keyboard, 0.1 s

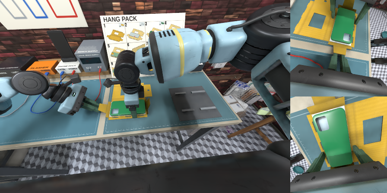R -49 374 237, 0 100 0, -8 0 100, 88. L -208 366 223, 61 79 5, 9 0 -100, 10. Base. Head -6 52. Camera 388, 0 79 62, 100 0 0

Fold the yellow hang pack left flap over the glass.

L> d3 r1 w1
